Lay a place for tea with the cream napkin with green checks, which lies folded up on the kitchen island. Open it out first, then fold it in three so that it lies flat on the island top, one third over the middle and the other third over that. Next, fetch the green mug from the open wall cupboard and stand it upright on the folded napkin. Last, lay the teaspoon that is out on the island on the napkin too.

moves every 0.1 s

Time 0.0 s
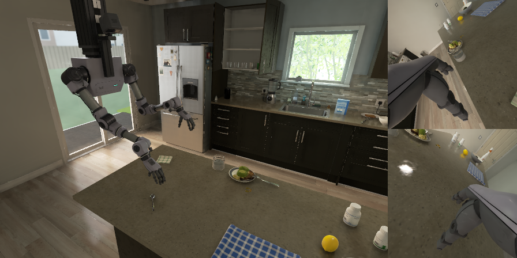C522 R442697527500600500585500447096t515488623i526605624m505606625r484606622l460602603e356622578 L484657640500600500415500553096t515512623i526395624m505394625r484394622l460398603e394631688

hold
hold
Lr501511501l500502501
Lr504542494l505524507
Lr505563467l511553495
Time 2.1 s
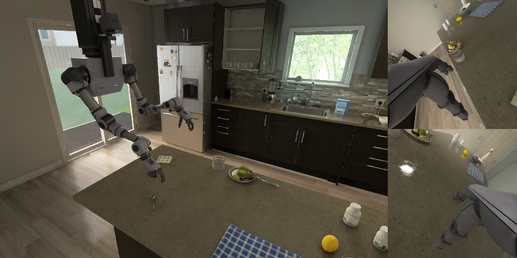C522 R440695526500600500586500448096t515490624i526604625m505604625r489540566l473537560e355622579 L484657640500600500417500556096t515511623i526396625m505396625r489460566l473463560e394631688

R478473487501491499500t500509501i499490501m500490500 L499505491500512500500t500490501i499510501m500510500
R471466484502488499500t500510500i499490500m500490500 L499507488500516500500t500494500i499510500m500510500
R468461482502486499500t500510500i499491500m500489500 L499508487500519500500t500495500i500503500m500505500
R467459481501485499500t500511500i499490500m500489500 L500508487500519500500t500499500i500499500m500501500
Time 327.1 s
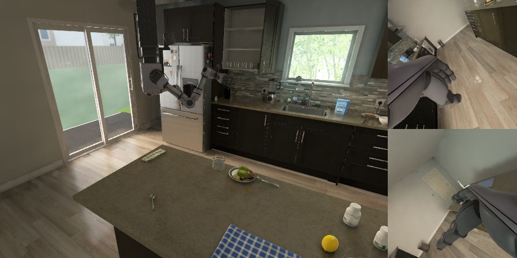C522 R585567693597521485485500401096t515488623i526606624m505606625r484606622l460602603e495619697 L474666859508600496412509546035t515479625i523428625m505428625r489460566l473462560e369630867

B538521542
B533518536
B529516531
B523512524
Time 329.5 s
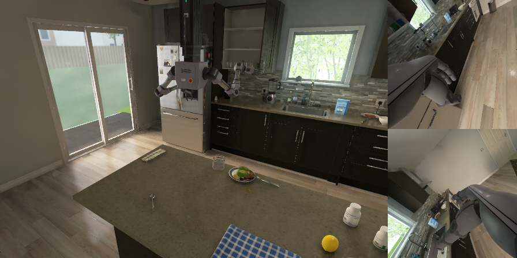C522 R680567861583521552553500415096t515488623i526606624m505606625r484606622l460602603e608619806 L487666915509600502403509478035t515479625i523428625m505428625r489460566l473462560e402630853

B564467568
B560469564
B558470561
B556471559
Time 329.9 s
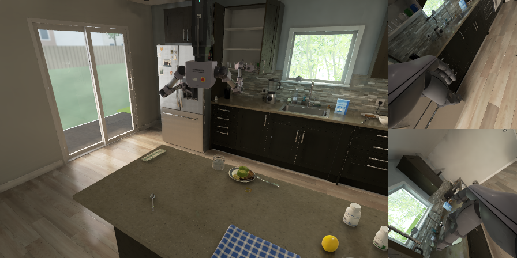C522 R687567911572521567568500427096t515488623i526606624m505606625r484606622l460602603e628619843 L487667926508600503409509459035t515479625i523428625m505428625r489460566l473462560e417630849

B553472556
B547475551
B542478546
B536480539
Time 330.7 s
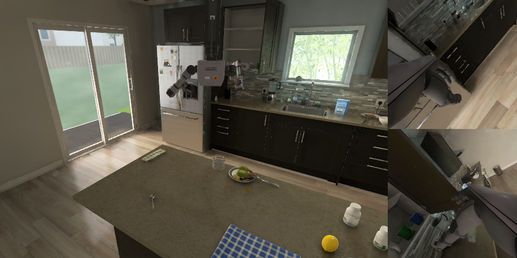C522 R682567974553521582584500446096t515488623i526606624m505606625r484606622l460602603e642619894 L485666941507600505422509438035t515479625i523428625m505428625r489460566l473462560e436630849

B507496507
hold
hold
hold
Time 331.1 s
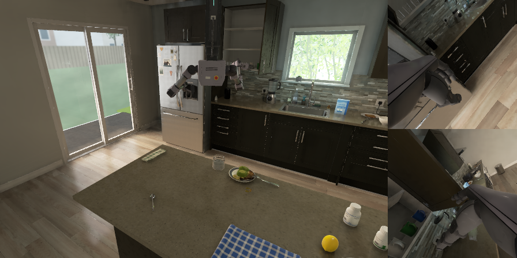C522 R682567977552521583585500447096t515488623i526606624m505606625r484606622l460602603e642619897 L485667941507600505422508438035t515479625i523428625m505428625r489460566l473462560e437630849

hold
hold
hold
B503499500
B509495500
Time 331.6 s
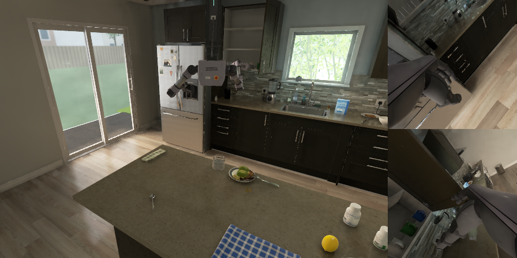C522 R682567978552521583585500447096t515488623i526606624m505606625r484606622l460602603e642619897 L485667942507600505422508438035t515479625i523428625m505428625r489460566l473462560e437630849

B519489500
B529484500
B537479500
B544475499
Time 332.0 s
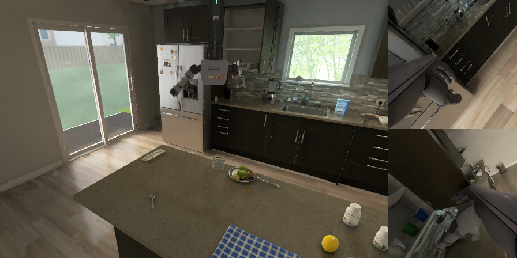C522 R691567990552521583585500447096t515488623i526606624m505606625r484606622l460602603e650619907 L494667954507600505422509438035t515479625i523428625m505428625r489460566l473462560e444630860

B549473499
B554470500
B557468500
B560467500
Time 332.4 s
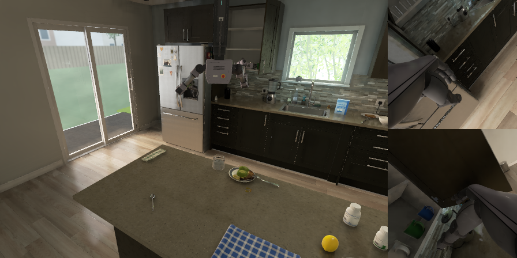C522 R705567999552521583585500447096t515488623i526606624m505606625r484606622l460602603e665619928 L508667973507600505422508438035t515479625i523428625m505428625r489460566l473462560e459630881

B560467499
B557468499
B554470500
B549473500
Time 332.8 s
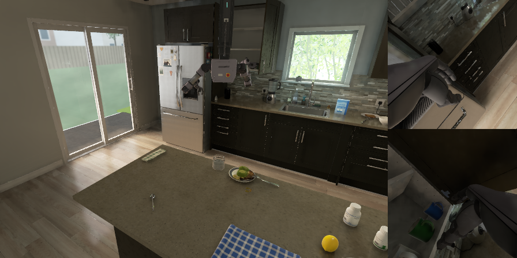C522 R723566999552521583585500447096t515488623i526606624m505606625r484606622l460602603e682619951 L527667999507600505422509438035t515479625i523428625m505428625r489460566l473462560e476630904

B543476500
B536480500
B528484500
B520489499
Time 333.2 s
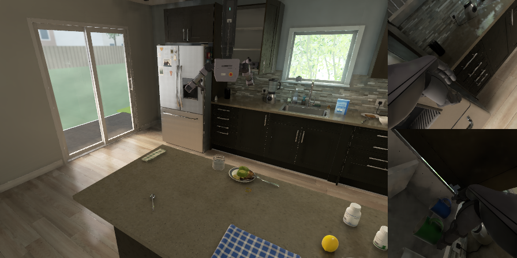C522 R733566999552521583584500446096t515488623i526606624m505606625r484606622l460602603e692619966 L536666999507600505422509438035t515479625i523428625m505428625r489460566l473462560e486630920

B510495499
hold
hold
hold
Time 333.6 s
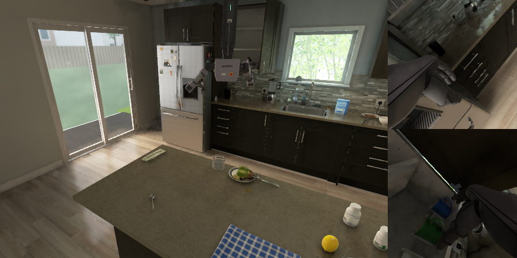C522 R734567999552521583584500446096t515488623i526606624m505606625r484606622l460602603e694619969 L537667999507600505422508438035t515479625i523428625m505428625r489460566l473462560e488630922

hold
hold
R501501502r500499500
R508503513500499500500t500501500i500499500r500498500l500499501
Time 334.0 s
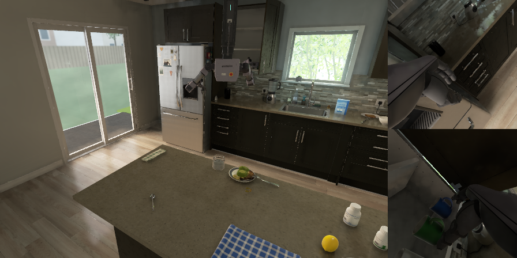C522 R734567999552521583584500446096t515488623i526606624m505606625r484605622l460602603e694619969 L537667999507600505422509438035t515479625i523428625m505428625r489460566l473462560e488630922

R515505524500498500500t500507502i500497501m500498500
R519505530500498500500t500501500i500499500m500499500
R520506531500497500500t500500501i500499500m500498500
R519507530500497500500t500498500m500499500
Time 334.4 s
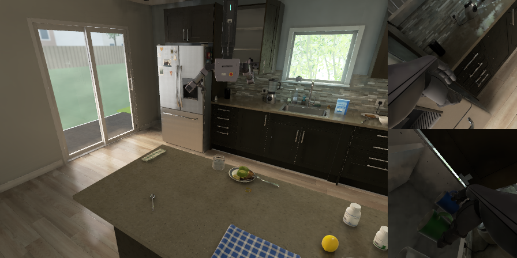C522 R742570999549521584586500450096t515489623i526603625m505604625r484604622l461601604e696614972 L537667999507600505422509438035t515479625i523428625m505428625r489460566l473462560e488630922

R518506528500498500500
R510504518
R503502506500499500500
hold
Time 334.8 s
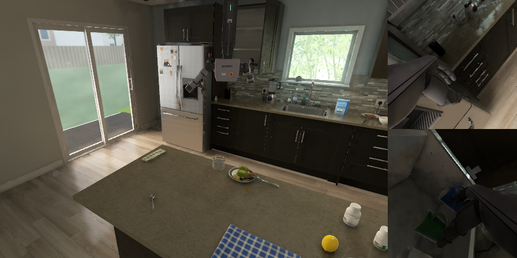C522 R746571999548521585587500451096t515490624i526603625m505604625r484604622l461601604e696610975 L537667999507600505422509438035t515479625i523428625m505428625r489460566l473462560e488630922

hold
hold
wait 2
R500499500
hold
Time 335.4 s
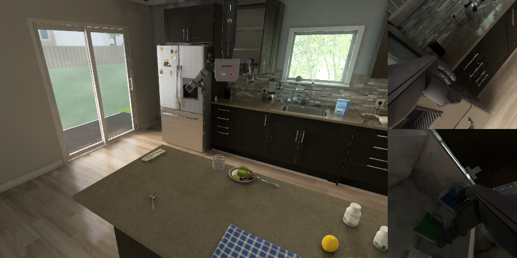C522 R746571999548521585587500451096t515490624i526603625m505604625r484604622l461601604e696610974 L537667999507600505422509438035t515479625i523428625m505428625r489460566l473462560e488630922

hold
hold
R503500505
R506500511500499500500
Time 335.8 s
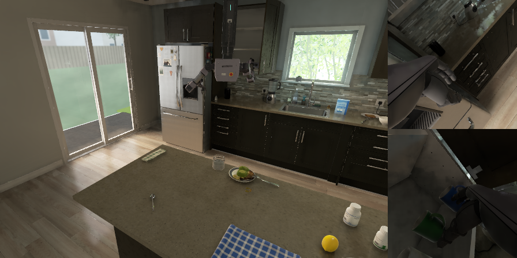C522 R747571999548521585587500451096t515490624i526603625m505604625r484604622l461601604e696610975 L537667999507600505422509438035t515479625i523428625m505428625r489460566l473462560e488630922

R508499517500498500500
R510499519500497500500
R510500518500497500500
R510500517500497500500
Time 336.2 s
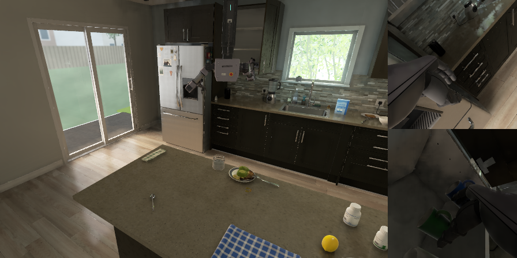C522 R751571999544521587589500455096t515490624i526603625m505604625r484604622l461601604e696604978 L537667999507600505422509438035t515479625i523428625m505428625r489460566l473462560e488630922

R509500516500496500500
R509499515500496500500
R509500515500497500500
R508500515500497500500
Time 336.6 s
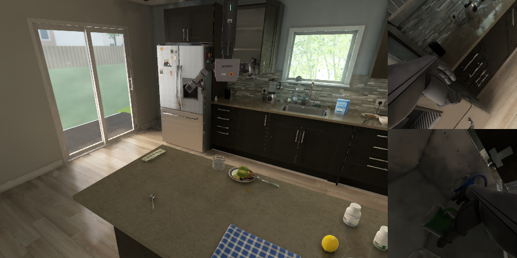C522 R755571999540521589591500459096t515490624i526603625m505604625r484604622l461601604e697598980 L537667999507600505422509438035t515479625i523428625m505428625r489460566l473462560e488630922

R506500512500497500500
R505500508500498500500
R503500504
hold
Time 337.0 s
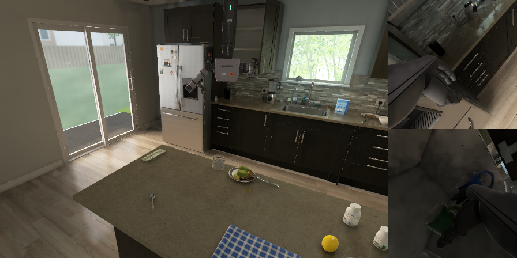C522 R756571999537521590592500462096t515490624i526603625m505604625r484604622l461601604e698595982 L537667999507600505422509438035t515479625i523428625m505428625r489460566l473462560e488630922

hold
hold
R502500503500499500500
R504500507500498500500
R507500510500498500500
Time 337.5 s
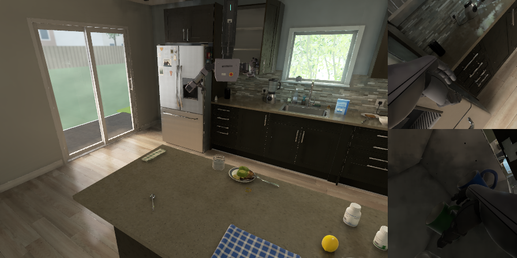C522 R757571999536521591593500463096t515490624i526603625m505604625r484604622l461601604e698593982 L537667999507600505422509438035t515479625i523428625m505428625r489460566l473462560e488630922

R508501512500498500500
R508501513500498500500
R508500512500497500500
R507500511
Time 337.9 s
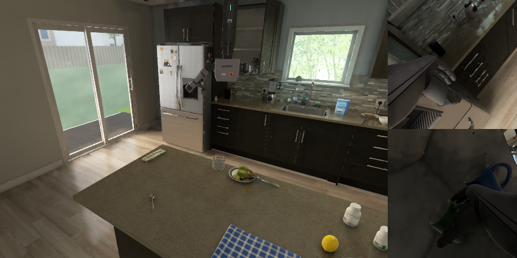C522 R761571999533521592594500467096t515490624i526603625m505604625r484604622l461601604e698585985 L537667999507600505422509438035t515479625i523428625m505428625r489460566l473462560e488630922

R506501511500498500500
R505500510
R504500506500499500500
hold
